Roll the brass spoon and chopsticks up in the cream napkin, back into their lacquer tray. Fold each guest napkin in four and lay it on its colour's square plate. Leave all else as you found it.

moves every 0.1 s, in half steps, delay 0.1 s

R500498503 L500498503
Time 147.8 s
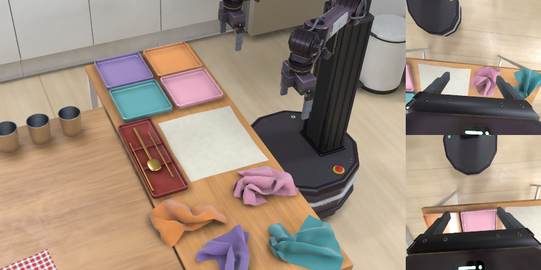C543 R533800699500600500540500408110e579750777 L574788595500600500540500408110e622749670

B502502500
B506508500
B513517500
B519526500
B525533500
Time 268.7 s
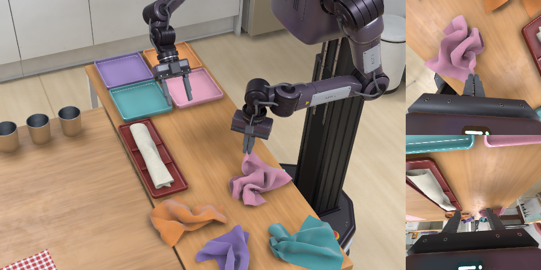C543 R491812629527571435592501539060e516749732 L540820579494600499406494533002e628771604

R503498499
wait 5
R503498499
hold
hold
L496488500498496504500
L489476500497492507500
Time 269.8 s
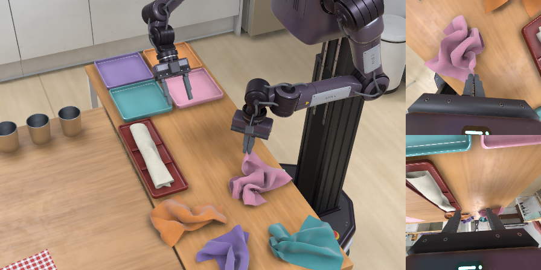C543 R491812629528570435592500539060e515749731 L540819579494600499405494532002e628771604

L484464497495486511500
L481456498495484515500
L478452499495484515500
L479452497494482515500
L477454497494482515500
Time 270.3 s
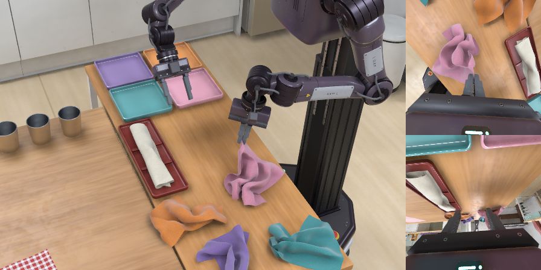C543 R491812629528570435592500539060e515749731 L535808579482598493403484520002e630772600

L477454499495484515500
L477452499495484515500
R503498499 L477452497494482515500
L475454498495482515500
L475456498497484516500
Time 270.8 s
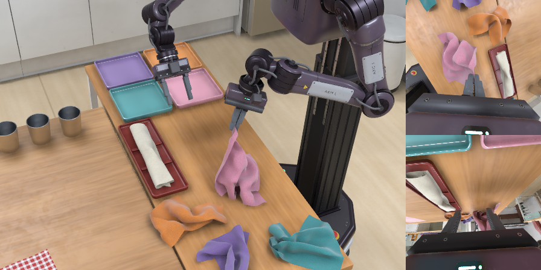C543 R491812629528570435592500539060e515749731 L528795578471594483404471505002e628773587

L474454500499486517500
L473454501502488516500
L472454503504488517500
L472454503505488518500
L471454502504488517500
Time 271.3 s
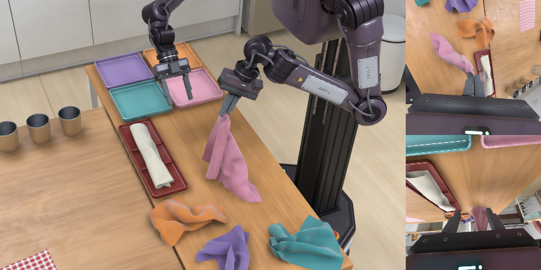C543 R491812629528570435592500539060e515749731 L520784579460589479410458493002e622774580

L471454502504488517500
L471456501504488517500
L473456501504490517500
L473456501503490519500
L473454501503488519500
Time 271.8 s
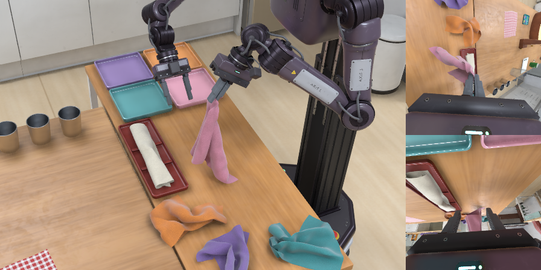C543 R491812629528570435592500539060e515749732 L511771579448582477420443481002e613775576

L473454501504488517500
L473458501504488515500
L478466501503492512500
L485474500502494510500
L496486500
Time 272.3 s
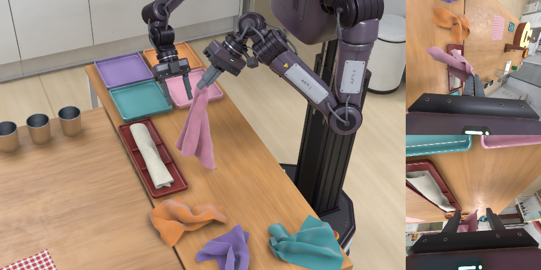C543 R491812629528570435592500539060e515749732 L504760580439575474431434472002e603774569

hold
L503498499499500502500
hold
L503500499
hold
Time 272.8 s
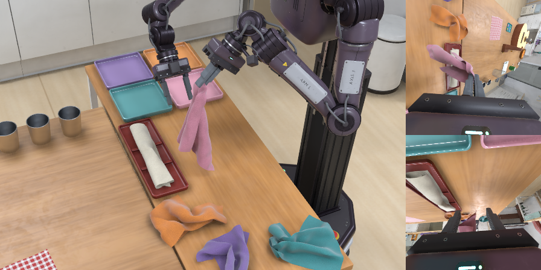C543 R491812629528570435592500539060e515749732 L503759580438574473432433471002e602774568

hold
hold
hold
hold
hold
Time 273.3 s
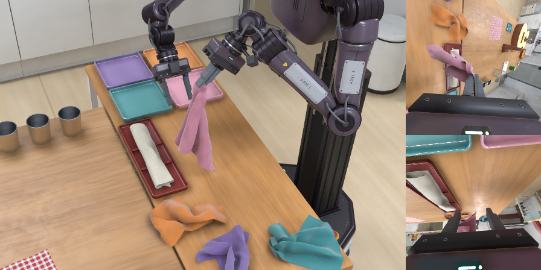C543 R491812629528570435592500539060e515749732 L503759580438574473432433471002e602774568

hold
hold
hold
hold
hold
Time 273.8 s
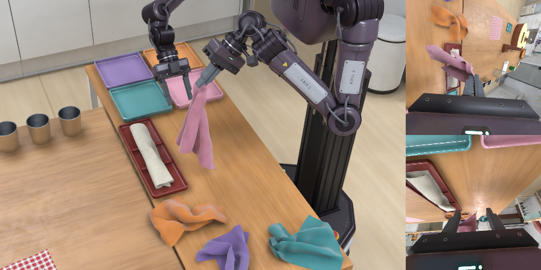C543 R491812629528570435592500539060e515749732 L503759580438574473432433471002e602774568

hold
hold
hold
hold
hold
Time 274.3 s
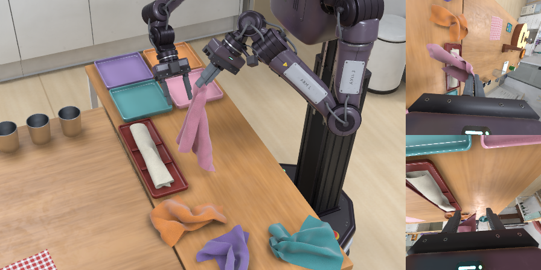C543 R491812629528570435592500539060e515749732 L503759580438574473432433471002e602774568

hold
hold
hold
hold
hold
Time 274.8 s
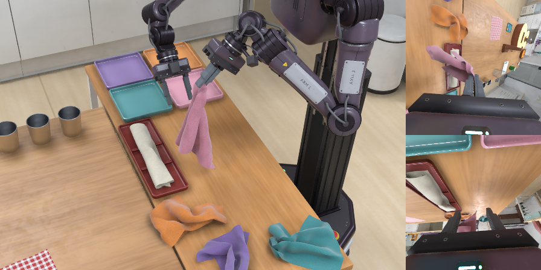C543 R491812629528570435592500539060e515749732 L503759580438574473432433471002e602774568

hold
hold
hold
hold
hold
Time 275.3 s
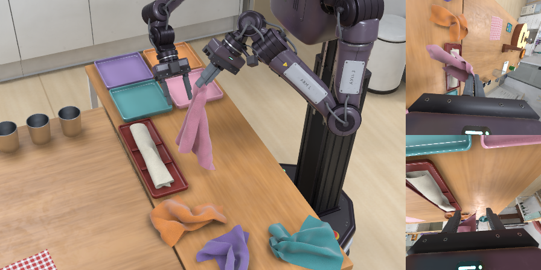C543 R491812629528570435592500539060e515749732 L503759580438574473432433471002e602774568

hold
hold
hold
R505498493497506501470
R510494487495512502500
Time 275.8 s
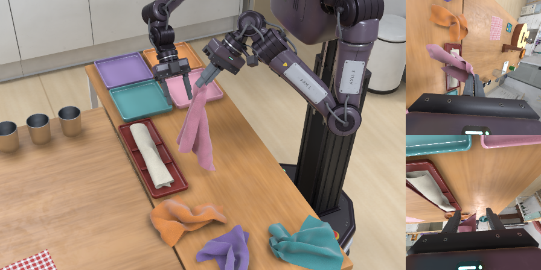C543 R491812629528570434592500539060e515749732 L503759580438574473432433471002e602774568

R517490481490520502500
R519488476488526501500
R522488475487526501500
R519488476486526503500
R519490476488528501500
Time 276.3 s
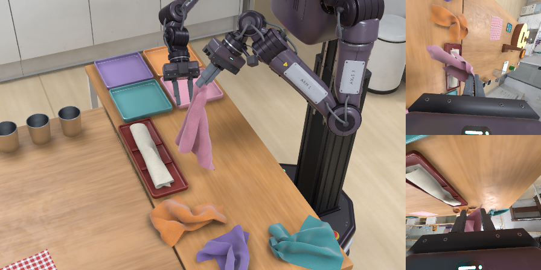C543 R495810623512564424598504519030e524750737 L503759580438574473432433471002e602774568

R520488474487528501500
R520488474486526503500
R519488476486526503500
R521488477487526501500
R521488477488528501500
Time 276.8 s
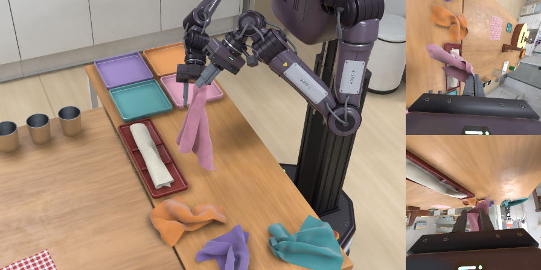C543 R500807616491554416600505493030e536754741 L503759580438574473432433471002e602774568

R521488477488528501500
R521488477486526503500
R519488476486526503500
R519488478488528501500
R516490479488528501500
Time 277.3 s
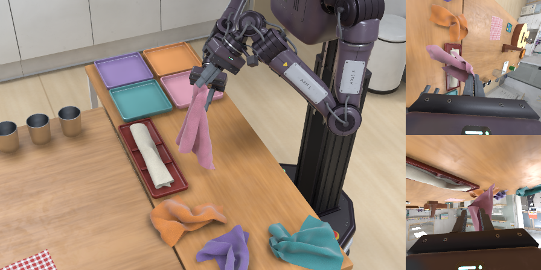C543 R505804610469543415594504467030e551760740 L503759580438574473432433471002e602774568

R512492477486526503500
R512494473486526503500
R509494469488528503500
R499500458489526506500
R489506451490524507500
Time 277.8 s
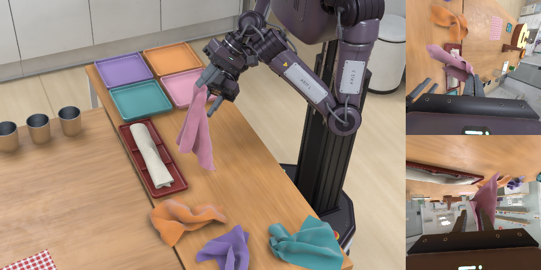C543 R507803602447532422583500444030e567767729 L503759580438574473432433471002e602774568

R485504459493520506500
R490502472496514505500
R497500488
hold
hold
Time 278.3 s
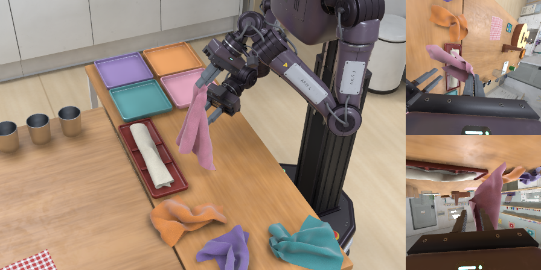C543 R505804594436526428575501434030e573772714 L503759579438574473432433471002e602774568

hold
hold
hold
hold
R499500502
hold
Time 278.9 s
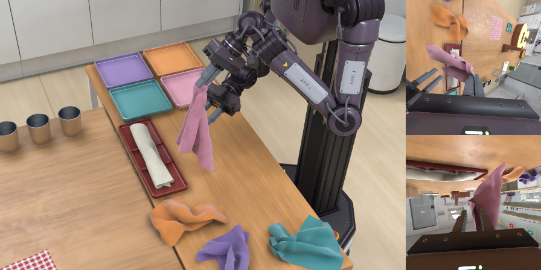C543 R505804594436526428575501434030e573772714 L503759580438574473432433471002e602774568

hold
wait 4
R499500497
R495502491
R489504484
R486506483
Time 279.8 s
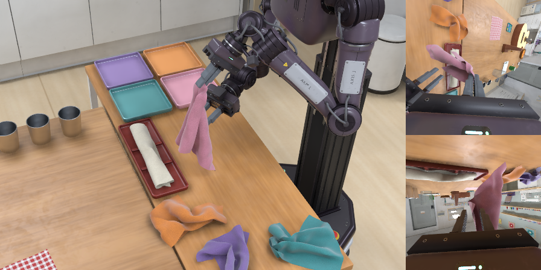C543 R504804593436526428575501434030e573773713 L503759580438574473432433471002e602774568

R486506483
R488508484
R488506482
R488506482
R491504485
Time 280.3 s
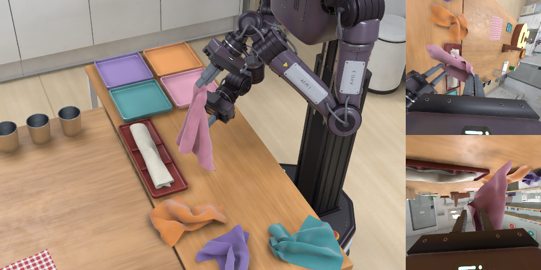C543 R500806587436526428575501434030e570775708 L503759580438574473432433471002e602774568

R493502490
hold
hold
R501498503500500500470
hold
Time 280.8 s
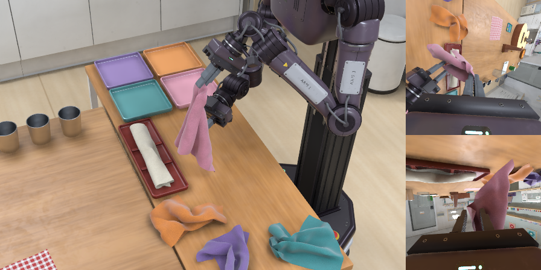C543 R498807585436526428575501434030e569775705 L503759579438574473432433471002e602774568

hold
hold
hold
hold
hold
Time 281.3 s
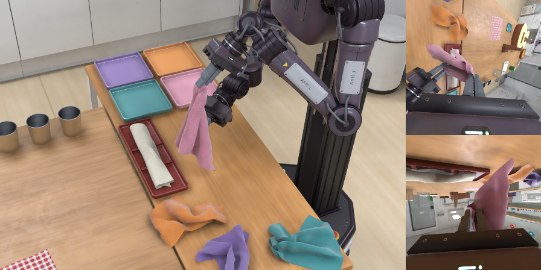C543 R498807585436527428575501434007e569775705 L503759580438574473432433471002e602774568

hold
hold
hold
hold
hold
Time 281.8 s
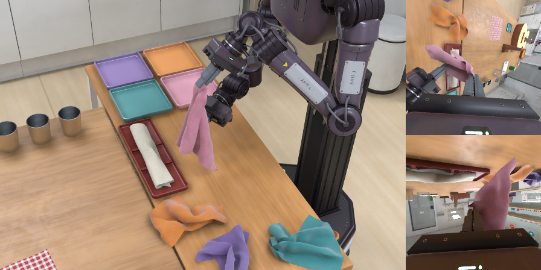C543 R498807585436527428575501434002e569775705 L503759580438574473432433471002e602774568

hold
hold
hold
hold
hold
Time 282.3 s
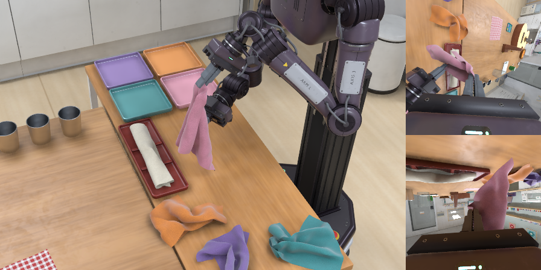C543 R498807585436527428575501434002e569775705 L503759580438574473432433471002e602774568

hold
hold
hold
hold
hold
R497496512505498502500 L501500503
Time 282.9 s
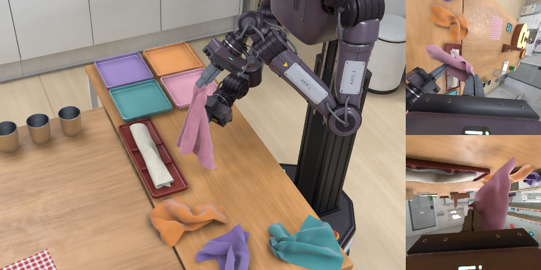C543 R498807585436527428575501434002e569775705 L503759580438574473432433471002e602774568

R492494523514494504500 L501504503
R488492538521492507500 L501508503501500498500
R484492547525490507500 L501510503
R485490550527488508500 L501510503
R484488547529488508500 L504512502501500498500
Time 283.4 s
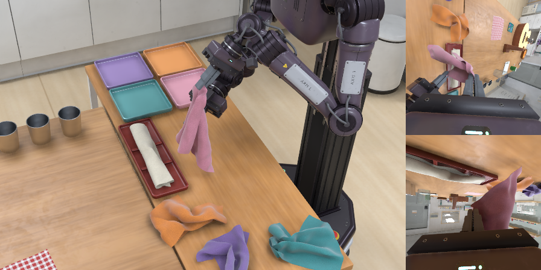C543 R495806594440536429579515441002e565774712 L503761580439575474431433471002e603774568

R485486544529490508500 L504512502
R486484542529490508500 L501510503
R486480542529490508500 L501510503501500498500
R486478542529488508500 L502510501
R487476540529488508500 L504510502
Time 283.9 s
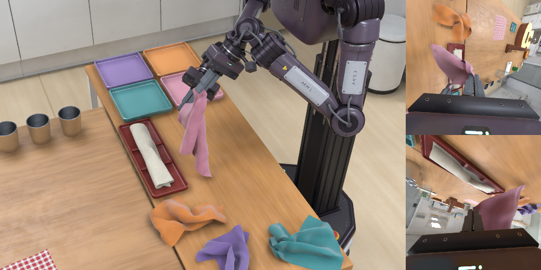C543 R490801606443550435582536456002e558770723 L503765580440576474430435470002e604774567

R488472536529490508500 L504510502
R487470534529490508500e463486519 L502510501501498498500
R489472530529490508500 L502510501
R492472529527488508500 L502508501501500498500
R492468527528488506500 L502510501
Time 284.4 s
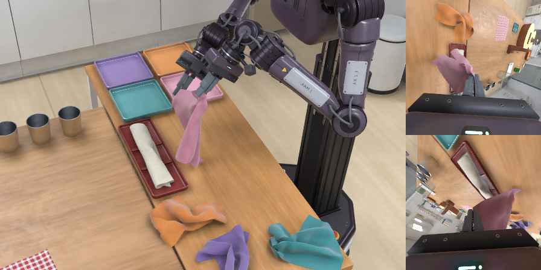C543 R487794615445563445582552477002e549766730 L503768580441577474430436469002e605773565

R494466524530490507500 L502510501
R495466522529490508500 L502510501501500498500
R495466517529488508500 L503510499
R495466515529488508500 L503510499
R498466514529490508500 L502510501501500498500
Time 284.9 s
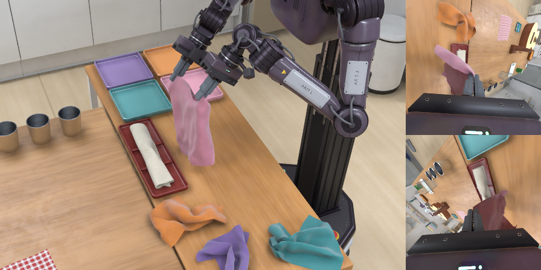C543 R484785622446572458579561502002e544766728 L503771580442578475429437469002e606773565

R499464513529490508500 L500510500
R500466511530490507500 L500510500
R500468509528490506500 L501510503
R501472507521492507500 L502508501501500498500
R502480505515494505500 L502504501
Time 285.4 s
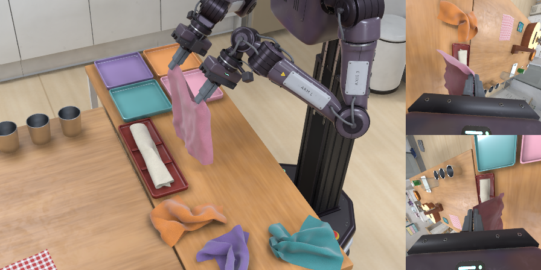C543 R484776625444578472574562526002e542771717 L503774580443578475428438469002e607772564

L503502503
hold
hold
hold
hold
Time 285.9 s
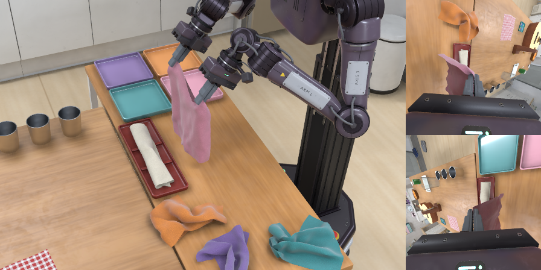C543 R484775625443579475573562530002e541771715 L503775581444579475427439469002e607773564

R502498501
R502498501502498501500
hold
hold
hold
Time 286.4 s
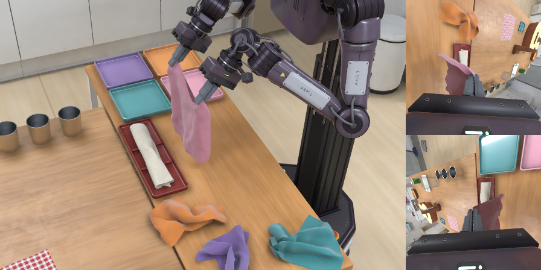C543 R484775625443579475572562531002e541771715 L503775581444579475427439469002e607773564

hold
hold
hold
hold
hold
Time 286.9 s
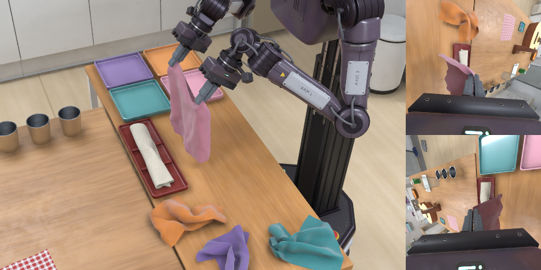C543 R484775625443579475572562531002e541771715 L503775581444579475427439469002e607773564

hold
hold
hold
hold
R500500500 L503498499496504498500
R500502500501500498500 L501500498493510497500
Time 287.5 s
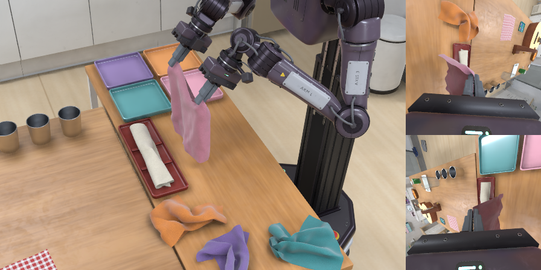C543 R484775625443579475572562531002e541771715 L503775581444579475427439469002e607773564

R500502500 L498502499492516494500
R499504497501500498500 L498502499488520493500
R498504499501500498500 L500502500486522492500
R498502499502500496500 L499502497486520492500
R498502499 L499504497486520492500
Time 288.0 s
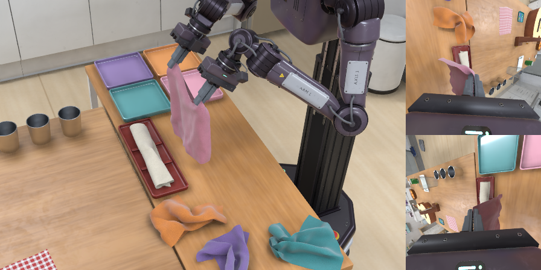C543 R483776624445580476573560531002e542772713 L502775580445580477420441486002e606774568

R498504499503500499500 L498502499486522492500
R498504499503500499500 L498502499486522492500
R498504499502500496500 L498502499486522492500
R498504499502500496500 L501502498486522492500
R498504499 L501502498488520493500
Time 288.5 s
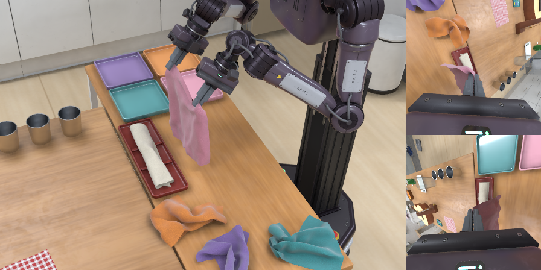C543 R482777624447582477575558532002e543773709 L501776580447581477415448511002e605775573

R498500499501500498500 L500502500490516493500
R500500500 L500502500492510494500
hold
L500498500500502500500
hold
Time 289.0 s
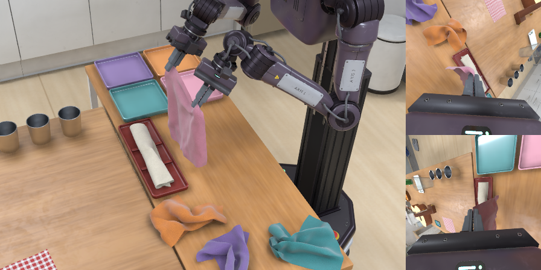C543 R481778624448583478576556532002e544774707 L501777579448583477415454525002e603776576

hold
hold
hold
hold
R505508502501500498500 L508508501501498498500
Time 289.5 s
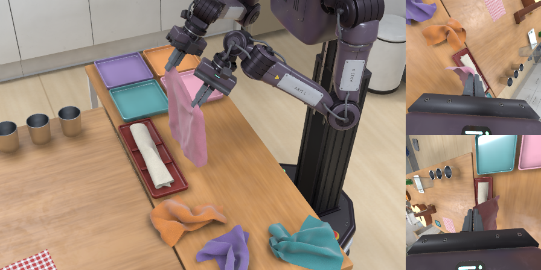C543 R481778624448583478576556532002e544774707 L501777579448583478415454526002e603776577

R510516507 L512518503501496498500
R513524510503500497500 L517526505503496497500
R516530514504500495500 L519530511503496497500
R516530518502500495500 L518530519503494497500
R516528524502500496500 L516526522505494498500
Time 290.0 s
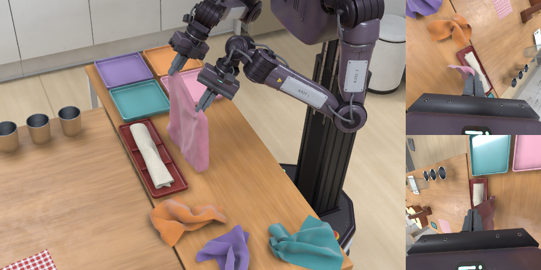C543 R484784626451585479578553533002e546773710 L504783581451584478413455521002e607775573

R514522528502500496500 L516522529505494498500
R514518532502500496500 L517520531503494497500
R517518531502500496500 L517518531503494497500
R519518532503500497500 L517518531506494496500
R521516531503500497500 L521518531506494496500
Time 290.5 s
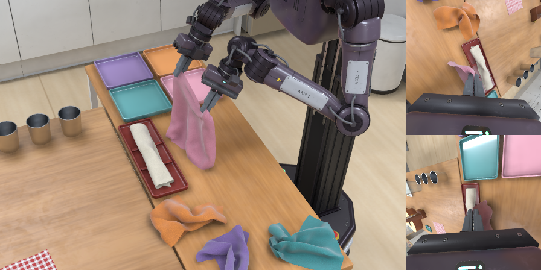C543 R488790634454587480580550534002e554772717 L508789589454586479411456514002e608774567

R525516528502500495500 L524518530506494496500
R527516527503500493500 L526516526504494495500
R528516525502500495500 L528516525504494495500
R529518524502500495500 L531518524504496495500
R530520522503500493500 L532520523505496493500
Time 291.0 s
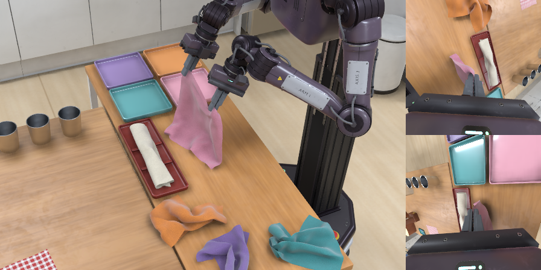C543 R494795641458589482582545535002e563770723 L514794597458589481409459507002e610773566

R531522520503500493500 L529520519505496493500
R531522518505500493500 L530522517505496493500
R530524515505500493500 L530524515505498493500
R529526513503500493500 L529526513505498493500
R529528513504500491500 L530528511503498493500
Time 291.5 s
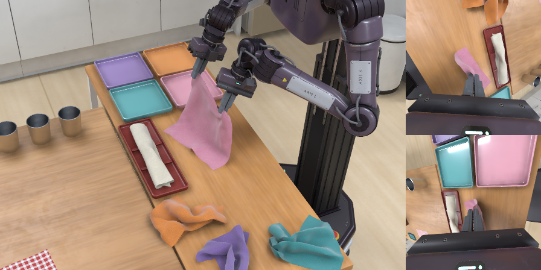C543 R502801646464592485585539537002e568767729 L522801602464592484407464502002e614773566

R529526513504500491500 L530528511503498493500
R529526513503502493500 L528526510503498493500
R528526510502500495500 L528526510503498493500
R528528510502500495500 L528530510503496493500
R528528510503500493500 L528532510504496495500
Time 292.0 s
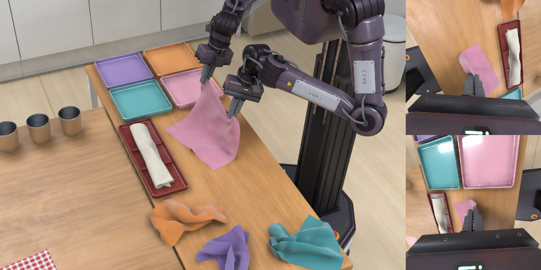C543 R510809649471595488587532538002e571764732 L530808605471595486404471499002e619772566

R529528508503500493500 L527530508504498495500
R527526508502500495500 L528528506502498495500
R521520507502500496500 L522522505502498495500
R515514505502500496500 L514514504502498496500
R510508502 L510506502
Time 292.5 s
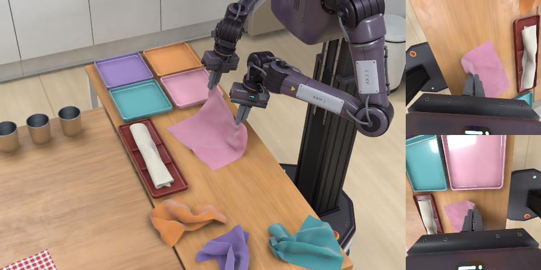C543 R516816651476596490589526538002e570762736 L536816607476596489403475496002e622770563

L504500500
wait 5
L503500499
hold
hold
R495498498502498496500 L498498499502500496500
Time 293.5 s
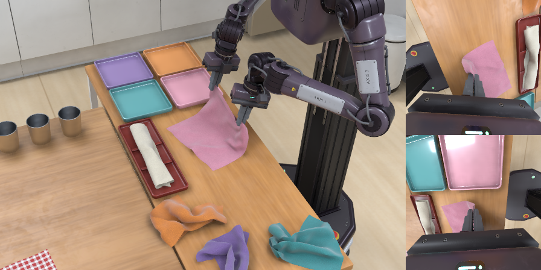C543 R517816651476597491589526538002e570761737 L537816607476596489403476495002e623770563

R487498494506494492500 L494498499504498491500
R484498493510492487500 L492498499505496485500
R478496490511492485500 L490496498505494483500
R474498489512490483500 L488496497506494481500
R474500489512490483500 L487498494506496481500
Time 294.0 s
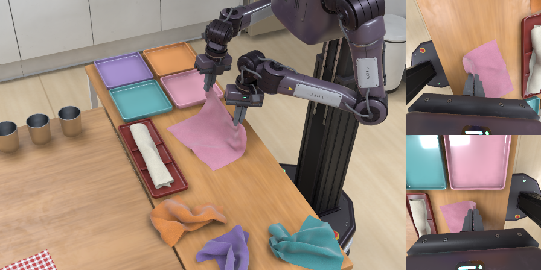C543 R513816650485599495589515544002e581769718 L534816606486599492401486492002e624774580

R473500486510490487500 L485500489505494485500
R474502484507490490500 L486502487503490488500
R476504481505490493500 L488504488501488492500
R477506477504492495500 L486506487500488496500
R477506479504492495500 L485508485500488496500
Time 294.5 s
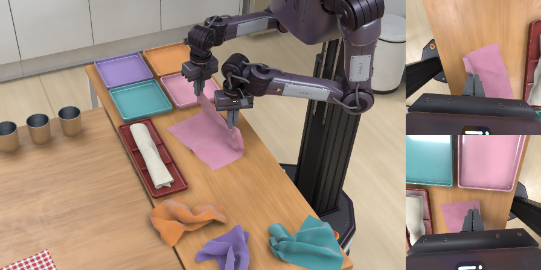C543 R504817645498600503584500554002e576775699 L530817603501600497401500483002e617776594

R475508478504492495500 L483510484500486496500
R475512478504492495500 L482510486500486496500
R477514479502492496500 L484512486500488496500
R478514480503496497500 L484514486498490495500
R478514480506498496500 L482516486498492495500
